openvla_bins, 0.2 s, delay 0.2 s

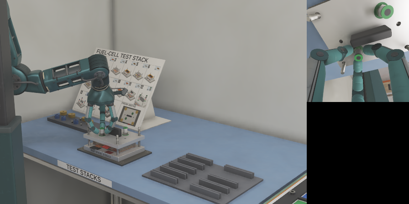R -177 93 1717, 1 97 26, 3 26 -97, 22, tips 0 -19 152, 17 10 152, -17 10 152. Base. Camera 641, 0 -96 -27

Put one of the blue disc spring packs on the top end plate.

128 118 126 128 128 128 47 128 125 129 130 129 129 125 130 128 128 128 128
